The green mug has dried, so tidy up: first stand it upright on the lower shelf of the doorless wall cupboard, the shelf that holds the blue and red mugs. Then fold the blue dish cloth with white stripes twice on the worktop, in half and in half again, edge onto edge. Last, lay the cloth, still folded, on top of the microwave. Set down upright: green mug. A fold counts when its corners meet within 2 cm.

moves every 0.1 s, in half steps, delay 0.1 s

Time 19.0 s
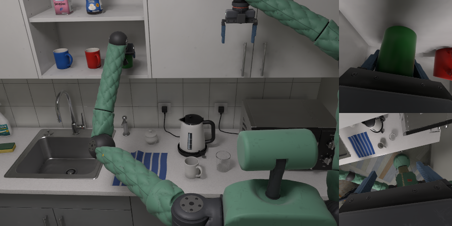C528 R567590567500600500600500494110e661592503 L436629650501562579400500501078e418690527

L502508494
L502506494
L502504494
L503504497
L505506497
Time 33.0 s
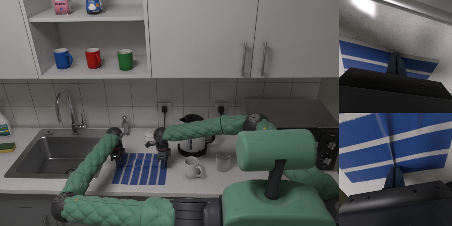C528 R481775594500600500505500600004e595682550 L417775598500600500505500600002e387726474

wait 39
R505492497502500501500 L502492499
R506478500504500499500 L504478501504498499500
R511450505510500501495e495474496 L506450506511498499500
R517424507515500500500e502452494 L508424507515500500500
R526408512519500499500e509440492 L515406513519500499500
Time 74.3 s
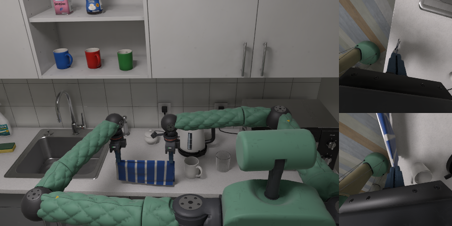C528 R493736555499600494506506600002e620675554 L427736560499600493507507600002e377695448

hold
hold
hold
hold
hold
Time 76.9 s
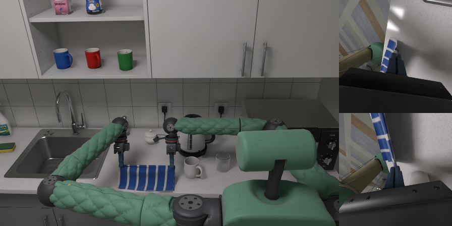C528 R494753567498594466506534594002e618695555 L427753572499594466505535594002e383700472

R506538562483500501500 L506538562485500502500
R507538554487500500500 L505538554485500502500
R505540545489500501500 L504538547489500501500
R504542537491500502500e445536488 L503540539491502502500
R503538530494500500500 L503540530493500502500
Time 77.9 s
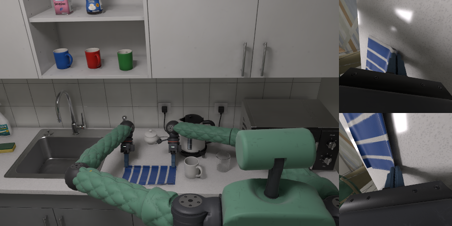C528 R495772591497585448505552585005e606711552 L429773594497586449505551586002e397708500

R503474511511500499500
R503470511521500498500
R503470511532500499504e496458505 L502496499498500499500
R501482502536500498500
R502494494538500499504
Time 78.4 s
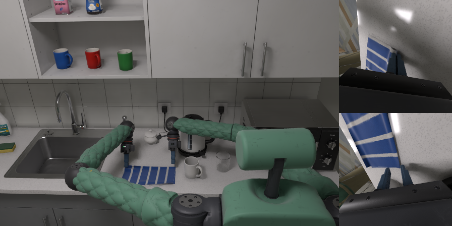C528 R496767594498592461506539592028e609704553 L429773594497586449505551586002e397708500

R502506486536500498500
R502508486534500498500
R501504490530500499500 L501496498
R500502492521500500500
R502500494511500499500
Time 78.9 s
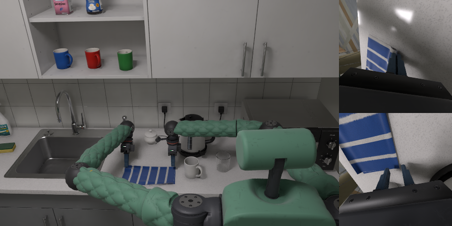C528 R495768592500600491506509599032e615695555 L429773594497586448505552585002e397708500

R503498497504500499505
Re482504499 Le512510516
hold
R501494496500500500497
hold
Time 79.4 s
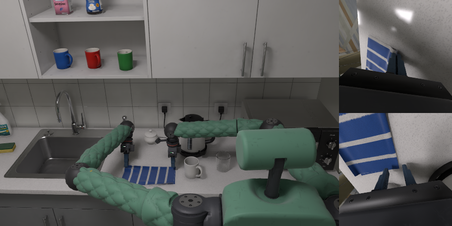C528 R496768592500600497506503600037e616693555 L429773594497586448505552585002e397709500

hold
R502498499
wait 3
L502496499
R502496499 L504496499
hold
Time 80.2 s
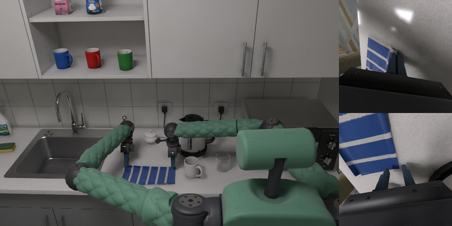C528 R495768591500600496506504600034e616693555 L429773594497586448505552585002e397709500

hold
hold
R500506500
R499516504
R498524506
R498528506
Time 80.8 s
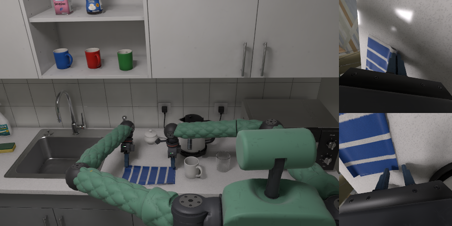C528 R495770592500600496506504600034e615694555 L429773594497586448505552585002e398709500

R499524502
R501518498
R501506496
R501504496
hold
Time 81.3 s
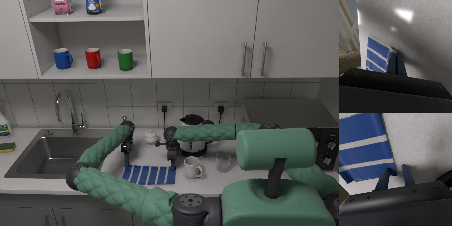C528 R495775593500600496506504600034e614698554 L429772594497586448505552585002e398709500

hold
R501504498500500500466
hold
hold
hold
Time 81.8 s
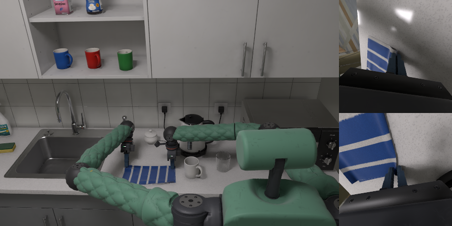C528 R494775593500600496506504600003e613698554 L429773594497586448505552585002e398709501

hold
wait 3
R504496495 L502486494504500499500
R503484489e488496498 L502476488511500499500
R504464480 L501458477521500498500
R502442473 L499442468530500499500
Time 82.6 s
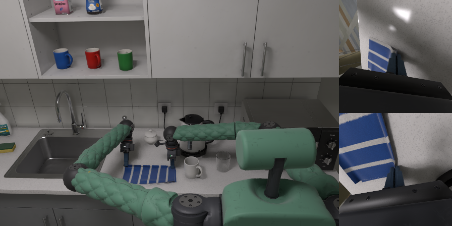C528 R494774592500600496506504600003e614697554 L429770593497588453505547588002e396708498

R502428467499500502500 L498430464536500498500
R502422465e496472499 L501426463539500497500
R501418461e494466498 L500428465537500496500e466476427
R500410458498500499500e493460496 L500426465534500498500e471474429
R501410450e495464496 L499424462525500499500
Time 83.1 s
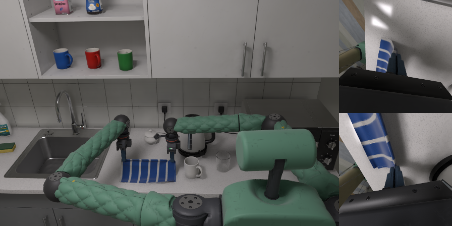C528 R494755584499600496506504600003e617687555 L428753584499599483506517598002e385701477

R502412444496500501500e495464496 L499422456517500499500
R503428436 L501430450
R501442434 L500442444
R501462434498500499500 L499460441
R500478439 L498478443
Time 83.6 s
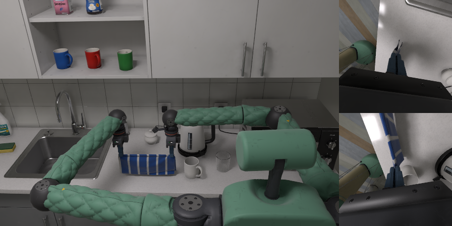C528 R494736568499600495506506600003e620676554 L428736572499600494506506600002e380696461

R501490450 L498488451
R501494463e488500498 L500494465
R502496480 L500496479
hold
hold
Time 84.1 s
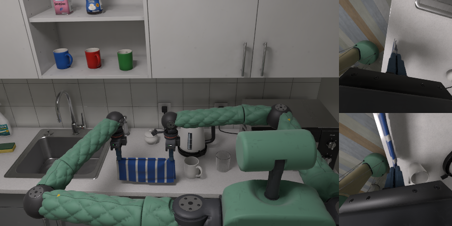C528 R493735559499600494506506600003e621673553 L427735563500600494506506600002e378695452

hold
hold
hold
hold
hold
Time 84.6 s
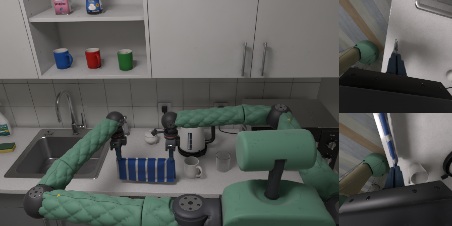C528 R493735559499600494506506600003e621673553 L427735563500600493506507600002e378695451

hold
hold
R503498497
hold
hold
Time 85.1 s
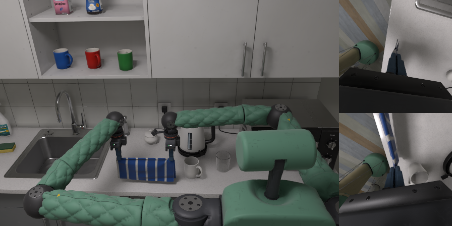C528 R493735559499600494506506600003e621673553 L427735563500600493506507600002e378695452

hold
hold
hold
hold
hold
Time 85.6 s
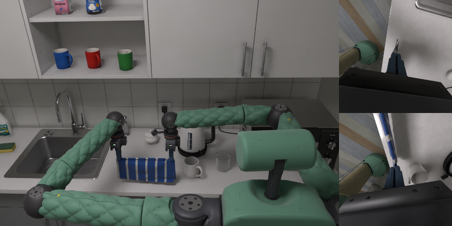C528 R493735559499600494506506600003e621673553 L427735563500600493506507600002e378695452

hold
hold
hold
hold
hold
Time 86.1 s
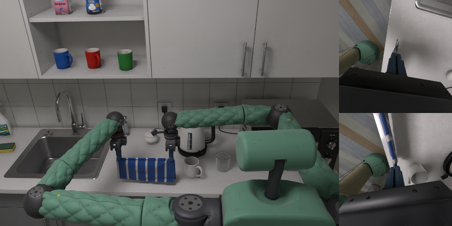C528 R493735559499600494506506600003e621673553 L427735563500600493506507600002e378695452

R502498486 L502498486
R500498471 L500498471
R500500452498500499500 L497500453498500499500
R498502439 L498500439
R498504432498500499500e477508499 L496502432498500501500
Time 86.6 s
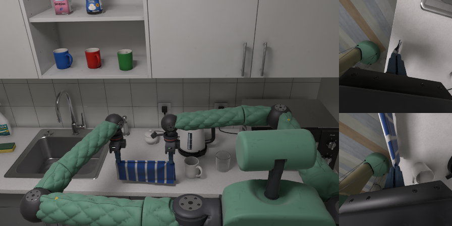C528 R493736551499600493506507600003e620674553 L427736555500600492506508600002e377694444

R498506432496500499500e475506499 L498506432498500501500
R498518443494500500500 L498518443494500500500
R499532462492500500500 L499532462492500500500
R503540497487500500500 L501540496489500501500
R505538531485500500500 L503538530487500502500
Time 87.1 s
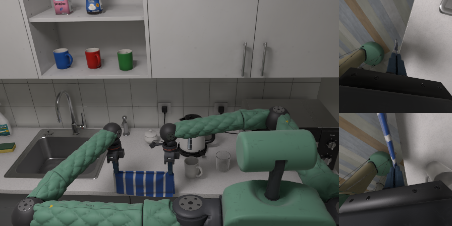C528 R492741539499599489507511599003e619676554 L426741543500599488506512599002e376693435

R508530557485500502500 L506528556485500502500
R506520569487500502500e495538503 L506518569485500502500
R506514571487500502500 L506512569487500502500
R507514567487500500500 L507514567487502502500
R507520565485500500500 L507520567487502502500e525514604
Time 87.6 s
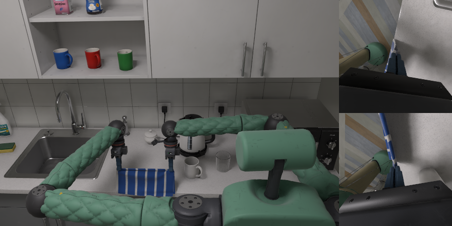C528 R493748556498597475506525597003e620687555 L427748560499597475506525597002e378697454

R507528567483500501500 L506528569485500502500
R508534569483500501500 L506532569484500504500
R506538569483500501500e462548495 L507538567482500503500
R506538564485500502500 L506536564482500503500
R505536558485500502500 L505536560485500502500
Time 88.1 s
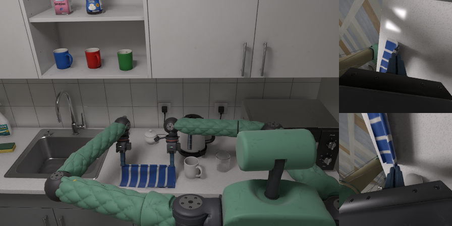C528 R494758576497591459506541591003e615700555 L428758580497591458506542591002e387703483

R506536550487500500500 L506536550487500502500
R506536542489500501500 L504538541489500501500
R507538533492500500500 L504538535493500502500
R506540529494500500500e448532486 L503538530494500500500e533518556
R502532520496500501500 L504530522496502501500
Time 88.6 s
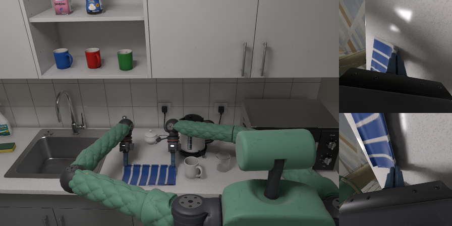C528 R495768587497587450506550586003e610708553 L429768591497587450505550587002e394707495

R504520516498500501515 L504520514498500501500
R503506511498500499510 L503510505499500502500
R502490507500500500524
R502480507504500499500
R503474509511500499515
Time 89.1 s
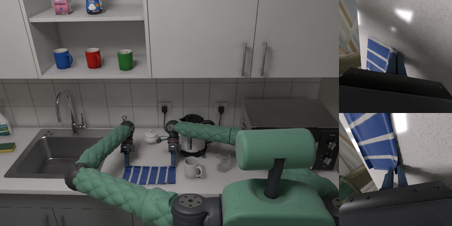C528 R495771591497586448506552585013e606710552 L429773594496586449505551586002e397708500

R502466507521498498500 L502496499
R502464499530496499514
R504474480534492498500e509456505
R505490462532488497514
R504500451530484497500
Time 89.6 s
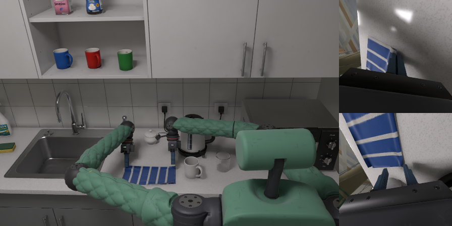C528 R496765590500595469503531595052e611700554 L429773594496586449505551586002e397709500

R505504449531484495513
R504504447531484495500
R502502451528484496506e494472498
R503500463521488498500e492476498
R504500474515492498500e486488498
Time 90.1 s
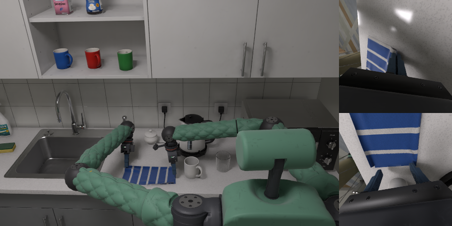C528 R496767577506600496489505599075e615691555 L429773594496586449505551586002e397709500

R504500487
L502496499498500499500
hold
hold
R502506494502496501500
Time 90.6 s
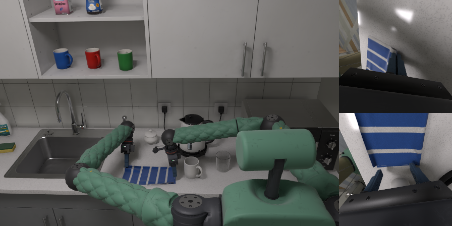C528 R496767575507600500487501599075e616688554 L429773594497585448506552585002e397709500

R502516492504490501500
R503530490502488501500
R502536492502488501500
R502532494
R501518496
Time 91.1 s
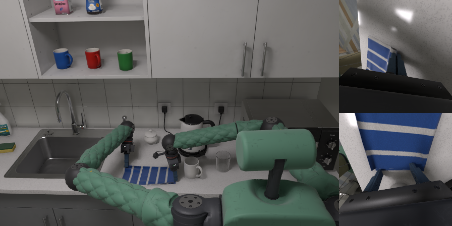C528 R496774574507600503479499598075e616691555 L429773594497585448506552585002e397709500

R501508496 L501496496
hold
hold
hold
R503498497
R503490497
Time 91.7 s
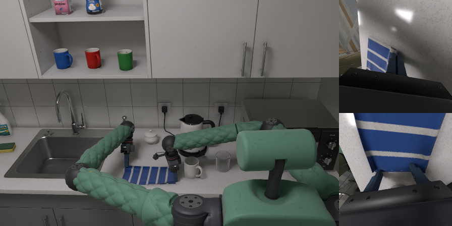C528 R496775574506600502479499598074e616692555 L429773594497585448506552585002e397709500

R505490497
R507494496
R507504496500500500500e490510499
R505510497e482510499
R502508499e482516499
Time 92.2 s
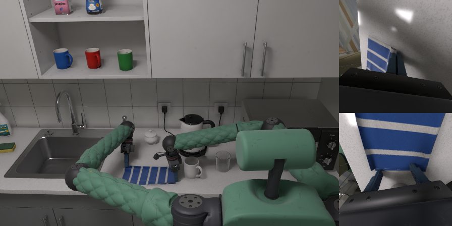C528 R497775574506600503479499598075e617692555 L429773594497585448506552585002e397709500

hold
hold
hold
R502506499
R502506501502500501504
R501506502502502501500
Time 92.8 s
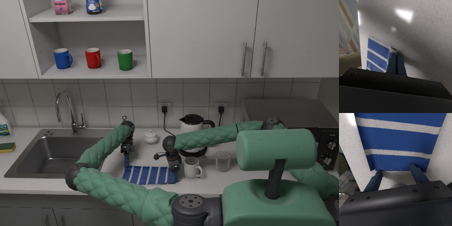C528 R497775574506600502479499598075e616692555 L429773594497585448506552585002e397709500

R503506503501504498509
R503506503501504498500
R503506503502504501505
R505506506502506501500
R505506504
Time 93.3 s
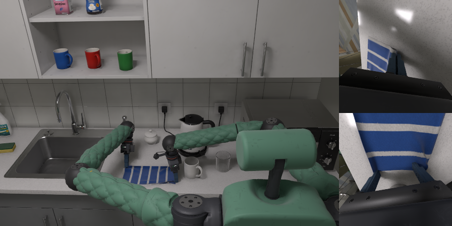C528 R497775575506600502481499598088e616692555 L429773594497585448506552585002e397709500

hold
hold
hold
R504506501502502501504
R503506503
R503506503502502499505
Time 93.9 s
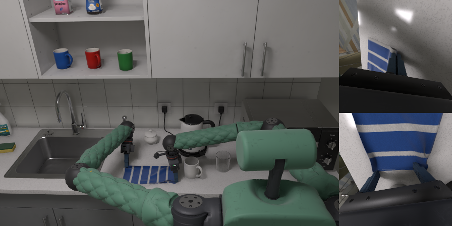C528 R497775576506600502483499599092e616692555 L429773594497585448506552585002e397709500

R503506503502502499500
R503506503
R504506501502502501500
R504504501
R502496499 L502496499
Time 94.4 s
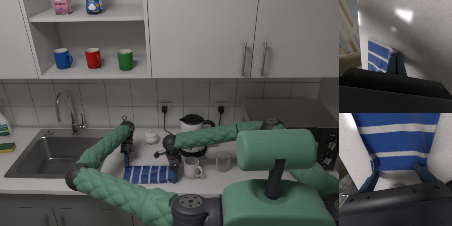C528 R497775576506600502484499599096e616693555 L429773594497585448506552585002e397709500

R502484499
R505468497
R507454496e496484499
R507454496e494480498
R507464498
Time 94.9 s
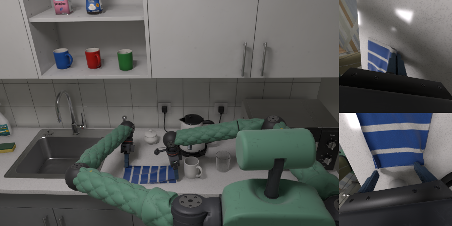C528 R498769577506600502485499599096e618689555 L429773594497585448506552585002e397709500

R503480497
hold
hold
R502498499
R503496497500502500503 L502494499502500501514
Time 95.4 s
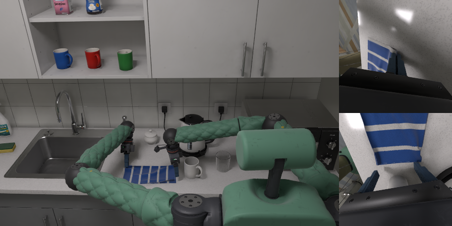C528 R498766577507600502485499599096e618686555 L429773594497585448506552585002e397709500

R500496494500504500500 L502490501502500501510
R496494493502508501489 L503484505502500501522e513494521
R489492488501518502500 L503476509504500499500e511490518
R484488483503526503483 L502468513511500499513
R480486477503532503500 L503458509520504498500
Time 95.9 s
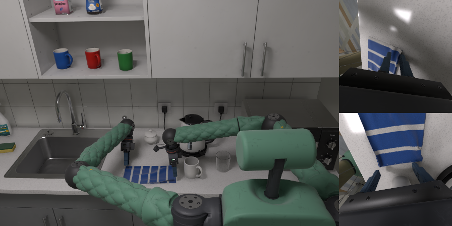C528 R496765575506600502494498600081e617686555 L429770596497587451506549587025e397707501

R478486477505536506492 L506452508526510495504
R478484477505536506500 L511460499521520492500
R478484477503536505493e472500496 L516474494511530491504
R476486476503538505500 L519484493505536491500
R477488478505538506492 L517486493505536491503
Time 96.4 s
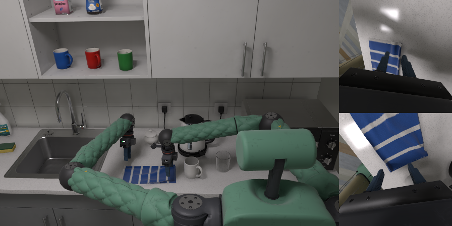C528 R490762569503600504526495596066e614684554 L432761597495594466524535591033e394704495

R478486477505536506500 L516486490505536491500
R478484477503536503494 L516484488505536491504
R476486476503536503500 L518484489503536489500e501496502
R475490480505536506496 L520486489503536489503
R475492486505536506500e464502493 L521486492505538491500
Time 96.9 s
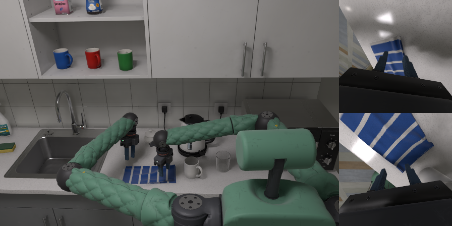C528 R483759564501600507557493582048e608682553 L435759595494595471555528579043e392702492

R476494491505538506500e462502493 L523488492505538491500
R473496494503538505500e459506492 L525492493505536491500
R471500498503536505500 L528496492505536491503
R472502504505536506500 L530500492505536491500
R470504503505538506503 L533502493503536489500
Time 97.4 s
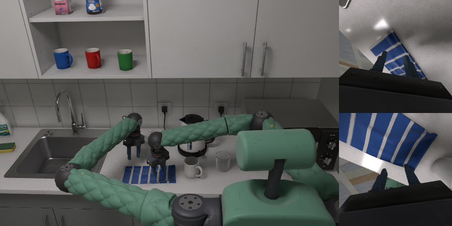C528 R476759563500599510581494558048e602680551 L441757593493597478580519557046e391702491

R470506503505536506500 L537506496503536489500
R469506505505536504500 L539508497505538491500
R471504506505536504497e450514487 L539508495505536491500
R471502506505536506500e456510487 L539506495505536491500
R469504505505536506500 L539506495505536491500
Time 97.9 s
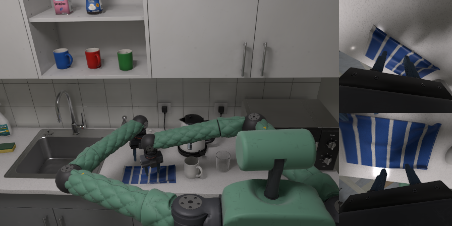C528 R467761565500599514596496528051e593682549 L451760593495598483596510528046e392703491

R471506506503536505500 L539508495505536489500
R474504505503534505500 L535508496503534490500
R478502504505530504500 L531506495502530492500e505504510
R485500502503522503500 L525504495504520495500
R492498500501514502500 L518500497503514497500
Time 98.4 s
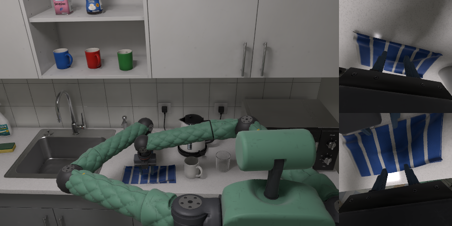C528 R460763567501599517600499498046e584683546 L459763592498599487600502498046e392704492

R498498499
R501498498
hold
hold
R501504496 L501504498
R501514496502498501500 L501514498501498498500
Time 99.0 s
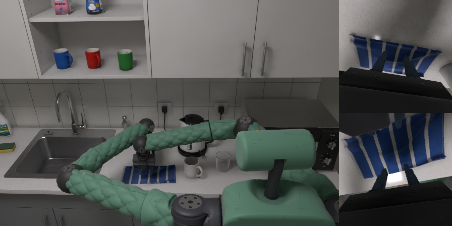C528 R459764567501599517600500494046e583684546 L460763592499599488600501494046e392704492

R502528494502496501500e485524495 L500530500499496498500
R502538492500496500500e483528495 L499542502498494499500
R502540494500496500500 L502542501
R503534497 L502532499
R503522497 L503522497
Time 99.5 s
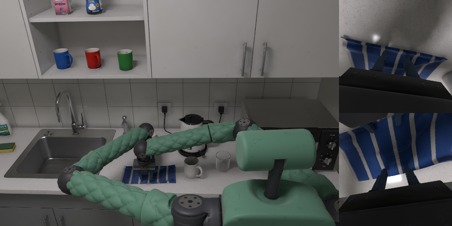C528 R459772566501598517600500497046e582687546 L460772592500599487600500497046e393707493

R503514497 L503514497
hold
L501504498
hold
hold
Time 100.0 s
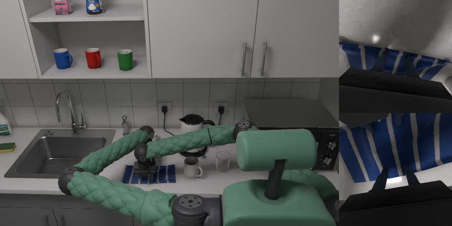C528 R459775566501598518600500497046e582689546 L460775592500599488600500497046e393708493

R501506498500500500490 L501504498500500500490
R501506498500500500490 L501504498500500500490
R503506497500500500490 L501504498500500500490
R503506497500500500490 L501504498498500499490
R502506499500500500490 L501504498498500499490
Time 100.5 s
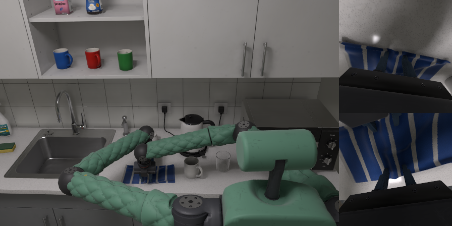C528 R459775566500598518600500497036e582690546 L460775592500599488600500497036e393708493

R502506499500500500490 L501504498500500500490
R503506497500500500490 L501504498500500500490
R501506496500500500490 L501504496500500500490
R501506496500500500492 L503504497500500500490
R501506498500500500493 L503504497500500500491
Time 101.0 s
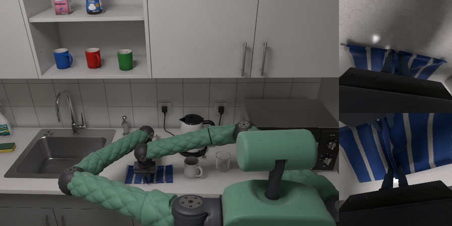C528 R459775566500598518600500497010e582690546 L460775592500599488600500497011e393708493

R502506499500500500495 L502504499500500500494
L501504498
hold
hold
R503506497
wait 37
R503496497
R503490497500500500515
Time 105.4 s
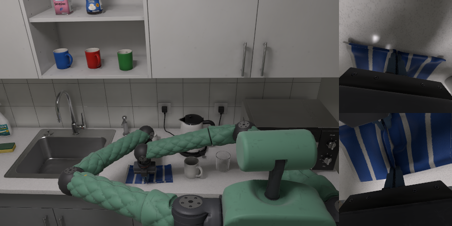C528 R459775566500598518600500497004e582690546 L460775592500599488600499497004e393708493

R505488497
R507490498
hold
hold
hold
